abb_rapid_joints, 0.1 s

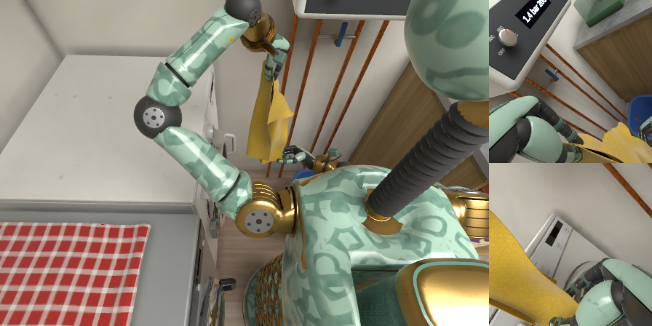R joints 37 28 102 97 53 -1 -84, 352 105 784, -22 97 5, 92 23 -30, 16, tips 12 19 104, 13 59 105, 5 37 62. L joints 144 51 79 97 120 80 -168, 369 150 1070, 1 0 -100, -79 62 -1, 0, tips 6 -31 104, 15 -40 104, 5 -37 52. Torso joints 573. Camera -115 217 1439, 56 -1 -83, 1 -100 2
T_ROB_R: MoveAbsJ [37.2,28.2,101.9,97.0,52.5,-0.8,-84.1], vmax, fine, tool0;
T_ROB_R: g_MoveTo 16.4;
T_ROB_R: Set_thumb [12.5,19.1,104.4];
T_ROB_R: Set_index [12.9,59.5,105.3];
T_ROB_R: Set_middle [5.1,36.7,62.3];
T_ROB_L: MoveAbsJ [144.3,51.2,79.1,96.6,120.4,80.2,-167.9], vmax, fine, tool0;
T_ROB_L: g_MoveTo 0.0;
T_ROB_L: Set_thumb [6.0,-31.5,104.4];
T_ROB_L: Set_index [14.6,-39.8,104.4];
T_ROB_L: Set_middle [5.4,-37.5,52.4];
Set_torso [573.3];

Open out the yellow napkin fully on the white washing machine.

T_ROB_R: g_MoveTo 10.4;
T_ROB_R: Set_thumb [12.5,23.1,104.5];
T_ROB_R: Set_index [12.9,54.4,105.3];
T_ROB_R: Set_middle [5.0,36.8,62.7];
T_ROB_L: Set_thumb [15.3,-53.9,95.6];
T_ROB_L: Set_index [18.2,-20.4,93.9];
T_ROB_L: Set_middle [5.4,-37.5,53.2];
